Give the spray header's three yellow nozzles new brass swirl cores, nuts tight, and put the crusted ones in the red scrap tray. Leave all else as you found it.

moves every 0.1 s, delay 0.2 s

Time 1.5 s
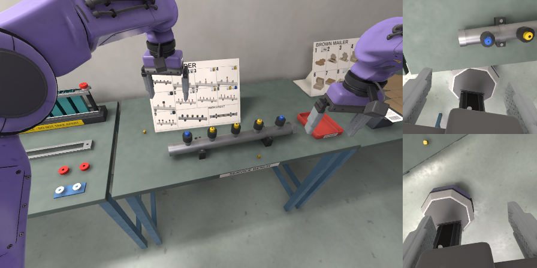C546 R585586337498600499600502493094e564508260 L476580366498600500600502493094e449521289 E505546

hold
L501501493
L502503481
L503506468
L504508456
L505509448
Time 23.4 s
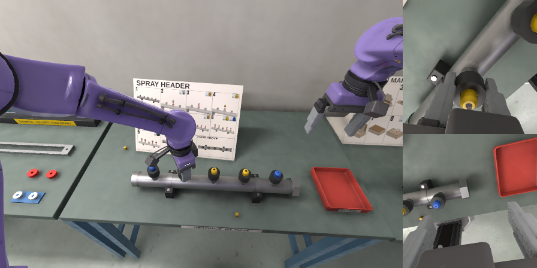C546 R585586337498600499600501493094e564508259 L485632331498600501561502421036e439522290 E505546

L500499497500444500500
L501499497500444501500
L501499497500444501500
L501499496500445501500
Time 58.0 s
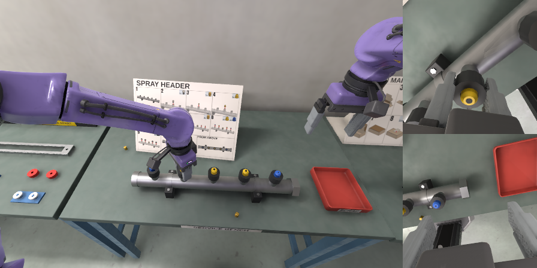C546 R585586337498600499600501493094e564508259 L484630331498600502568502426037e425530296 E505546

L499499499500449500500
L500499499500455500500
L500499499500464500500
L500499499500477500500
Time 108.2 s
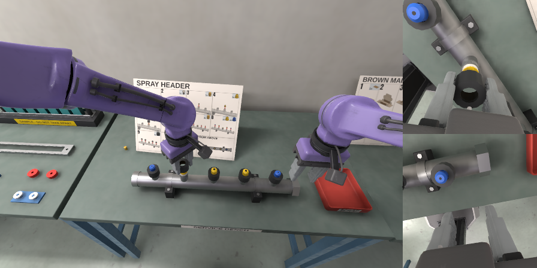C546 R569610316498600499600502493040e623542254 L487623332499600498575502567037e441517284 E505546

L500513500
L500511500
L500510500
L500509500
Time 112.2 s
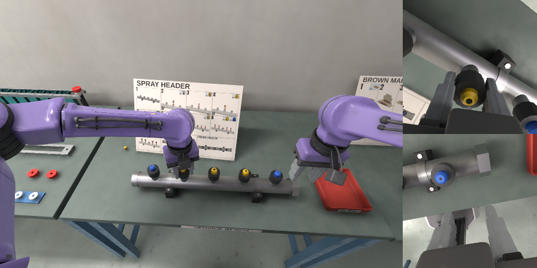C546 R569610316498600499600502493040e623542254 L485631334502600501402502481037e410554303 E505546

L500502498500555500500e494518502
L500502498500553500500
L500501498500546500500
L500501498500537500500
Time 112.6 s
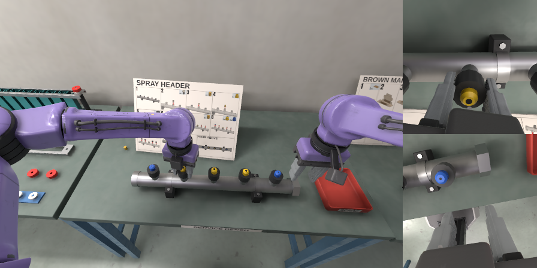C546 R569610316498600499600502493040e623542254 L486630334502600499410502544037e409558304 E505546

L500501498500525500500
hold
hold
hold
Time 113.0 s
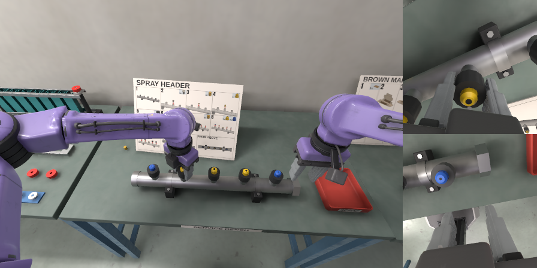C546 R569610316498600499600502493040e623542254 L486630334502600499424502565037e408560304 E505546

hold
hold
L500501498500500500515
hold
hold
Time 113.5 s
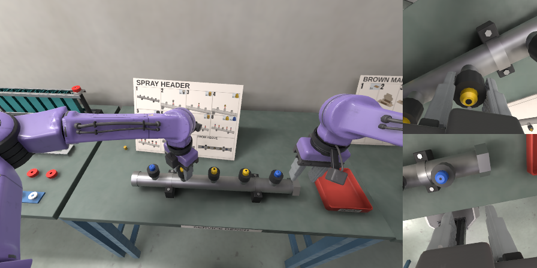C546 R569610316498600499600502493040e623542254 L486630334502600499426502567037e408560304 E505546

L500500500
hold
hold
hold
L500500500500490500500
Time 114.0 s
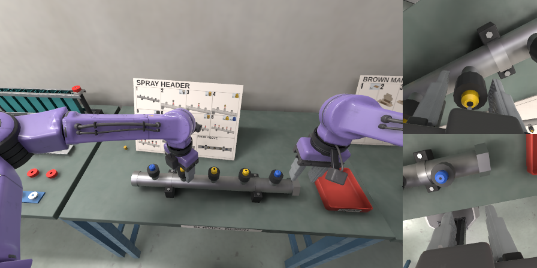C546 R569610316498600499600502493040e623542254 L486631334502600499426502567052e408561304 E505546

L500500500500477500500e500497500
L500500500500459500500
L500500500500444500500
L500500500500435500500e505482498
L500499500500430500500
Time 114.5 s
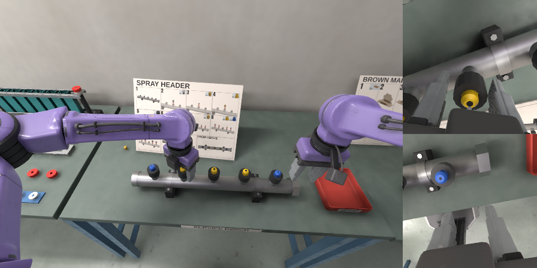C546 R569610316498600499600502493040e623542254 L486631334502600499411502545052e409559304 E505546

L500499500500428500500
L500499500500428500500e508478496
L500499501500428500500
L500500500500428500500e510479495
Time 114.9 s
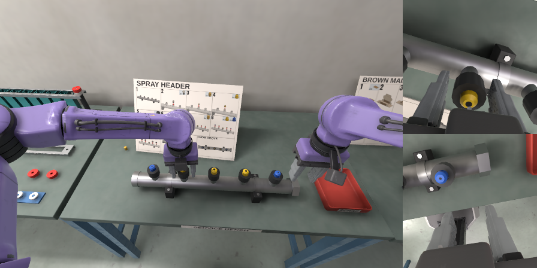C546 R569610316498600499600502493040e623542254 L485631334502600501404502473052e411552303 E505546

L500500500500428500500
L500500500500428500500e512477494
L500499500500428500500
L500499500500427500500e515476493
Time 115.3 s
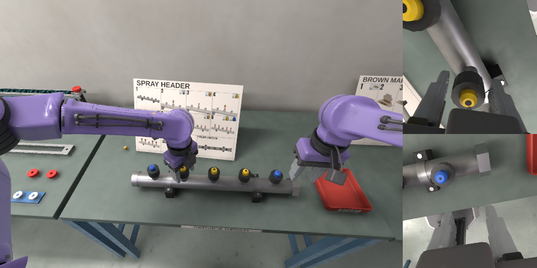C546 R569610316498600499600502493040e623542254 L484631333501600502449502414052e414545301 E505546

L500499500500427500500
L500500500500427500500
L499500500500428500500e521475490
L499500500500428500500
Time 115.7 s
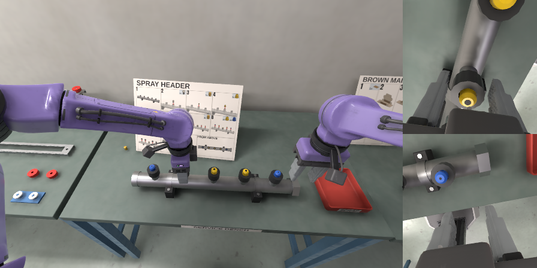C546 R569610316498600499600502493040e623542254 L484631332499600502524502403052e420537299 E505546

L500499500500428500500e523477489
L500499500500428500500
L500499500500428500500
L500499500500428500500e530478486
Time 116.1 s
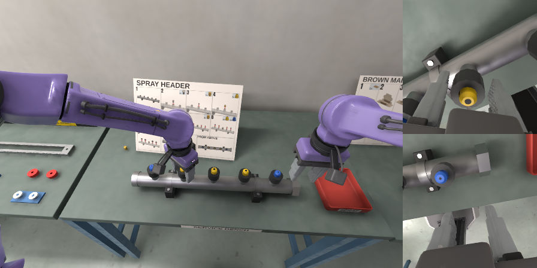C546 R569610316498600499600502493040e623542254 L485631331498600501590502456052e427529296 E505546

R500500500 L500499500500428500500
L500499500500428500500
L500500501500427500500e533484484
L500500501500428500500
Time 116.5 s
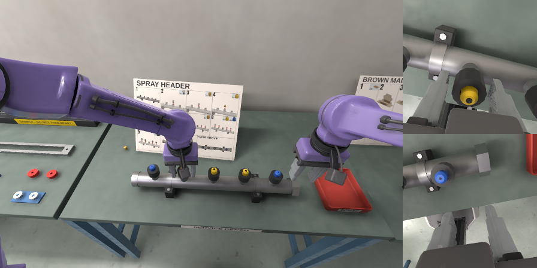C546 R569610316498600499600502493040e623542254 L486631331498600499598502522052e437523291 E505546

L500500501500428500500
L499500500500428500500
L499499500500428500500e533492483
L500499500501430500500
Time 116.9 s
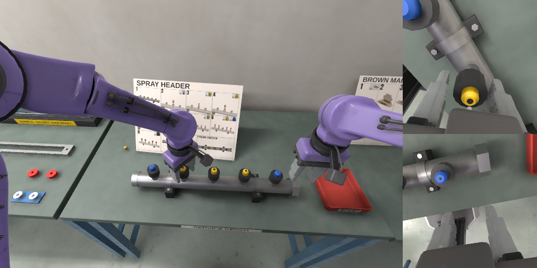C546 R569610316498600499600502493040e623542254 L487631332499600497546503589052e447519286 E505546

L500499500501439500500
L500500500501451500500
L500500500500468500500
L500500500
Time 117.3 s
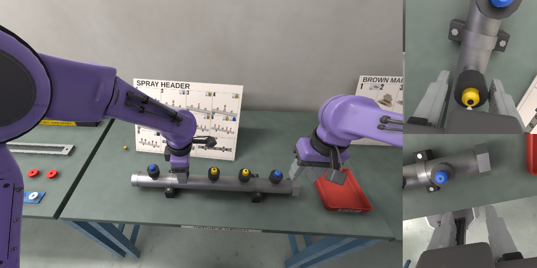C546 R569610316498600499600502493040e623542254 L487631333501600498486502599052e457517281 E505546

hold
hold
hold
hold
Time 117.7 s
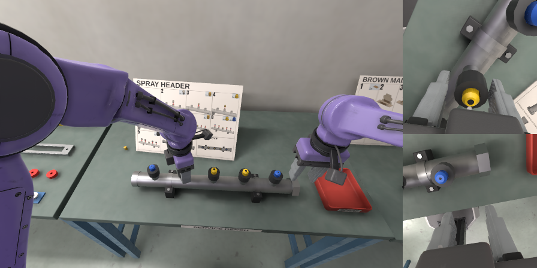C546 R569610316498600499600502493040e623542254 L487631333501600498465502594052e459517280 E505546

L500500500500500500460
L500500500500500500460
L500500500500500500460
L500500498500500500490
L500500498500500500490
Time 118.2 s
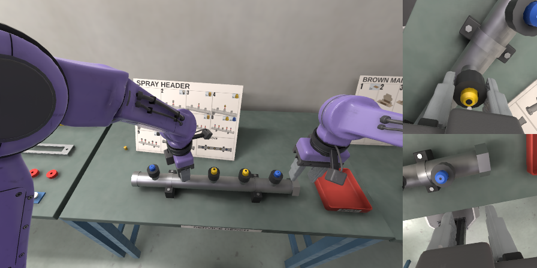C546 R569610316498600499600502493040e623542254 L487631334501600498465502594037e459517280 E505546

L500500498500500500490
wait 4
L500500498500509500500e492501504
L500500498500520500500
L500500498500535500500
L500500498500547500500
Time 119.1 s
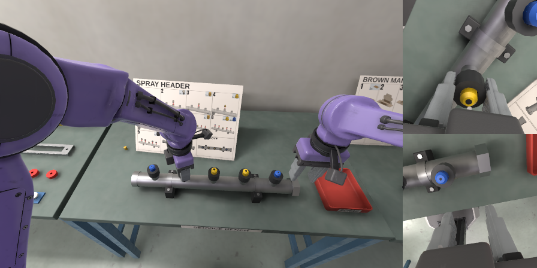C546 R569610316498600499600502493040e623542254 L487631334501600498468502595037e457517280 E505546

L500500498500555500500
L500500498500559500500
L500500498500560500500e470507516
L500500498500561500500
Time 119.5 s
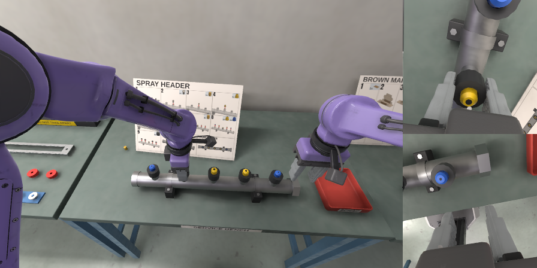C546 R569610316498600499600502493040e623542254 L487631333500600498515502599037e451517284 E505546

L500500498500561500500
L500500498500561500500
L500500498500561500500e470514515
L500500498500561500500
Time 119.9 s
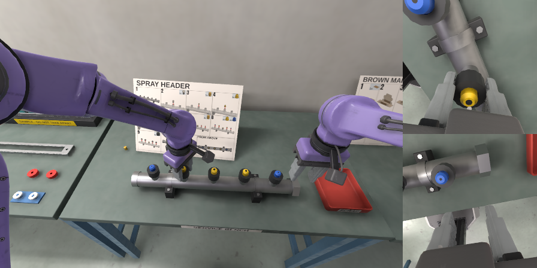C546 R569610316498600499600502493040e623542254 L487631331499600498571502570037e442520288 E505546

L500500498500561500500
L500500498500561500500e472518515
L500500498500561500500
L500500498500561500500
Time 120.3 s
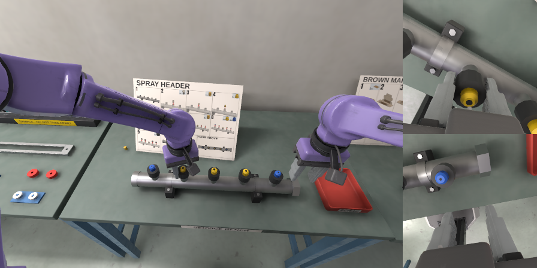C546 R569610316498600499600502493040e623542254 L486631331498600500599502514037e433524292 E505546

L500500498500561500500e475522512
L500500498500561500500
L500500498500561500500
L500500498500562500500e480523511
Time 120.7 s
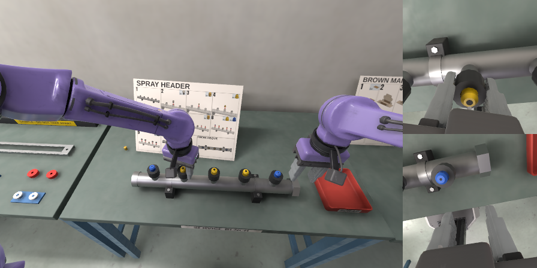C546 R569610316498600499600502493040e623542254 L485631331498600501583502445037e425531296 E505546

L500500498500562500500
L500500498500561500500e482524509
L500500498500561500500
L500500499500561500500
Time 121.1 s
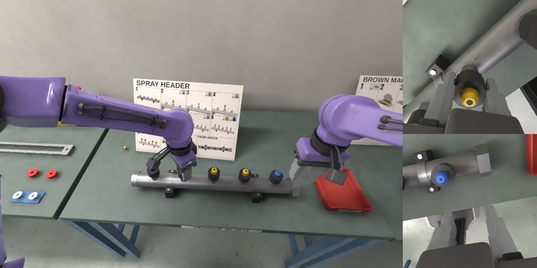C546 R569610316498600499600502493040e623542254 L484631332499600502540502408037e419537299 E505546

L500500499500561500500e486523507
L500500498500561500500
L500500499500561500500
L500500499500561500500e489522505
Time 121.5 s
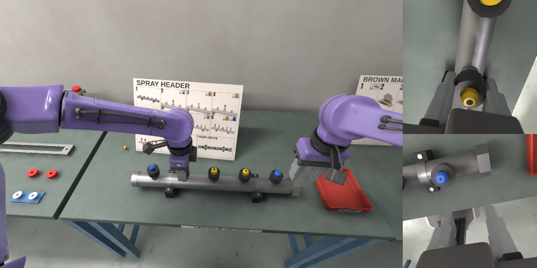C546 R569610316498600499600502493040e623542254 L484631333500600502477502403037e415544301 E505546

L500500498500561500500
L500500498500561500500
L500500498500561500500e491521504
L500501498500561500500
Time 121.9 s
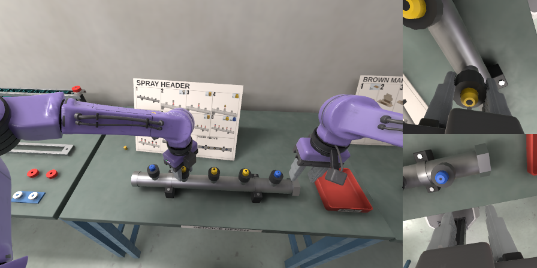C546 R569610316498600499600502493040e623542254 L484631334501600502424502436037e412550302 E505546

L500501498500561500500
L500501498500561500500
L500500498500562500500e494520503
L500500498500560500500
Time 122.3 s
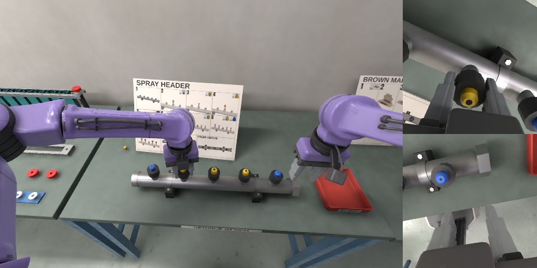C546 R569610316498600499600502493040e623542254 L485631334502600500400502494037e410556303 E505546

L500500498500553500500
L500500498500542500500
L500500498500527500500
L500500498500515500500
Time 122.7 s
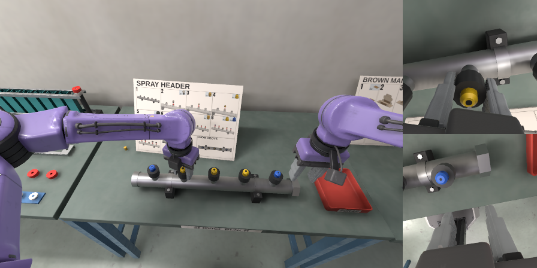C546 R569610316498600499600502493040e623542254 L486632334502600499415502552037e408561304 E505546

hold
hold
hold
hold
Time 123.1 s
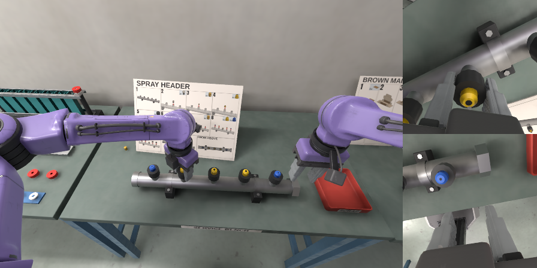C546 R569610316498600499600502493040e623542254 L486632334502600499425502566037e408562304 E505546

L500500498500500500515
hold
hold
hold
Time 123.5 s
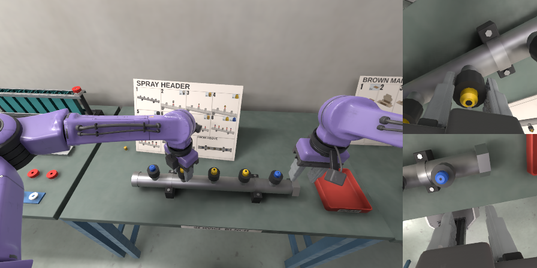C546 R569610316498600499600502493040e623542254 L487632334502600499426502567052e408562304 E505546

hold
hold
hold
L500500500500490500500
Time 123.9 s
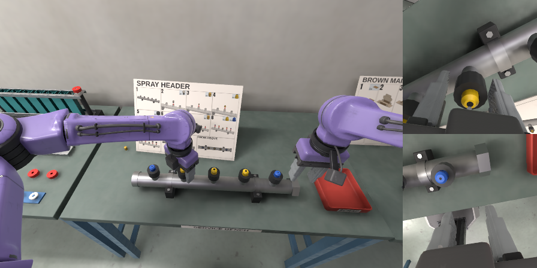C546 R569610316498600499600502493040e623542254 L486632334502600499425502567052e408562304 E505546

L500500500500477500500e501497499
L500500500500459500500
L500500500500444500500
L500500500500435500500e505482498
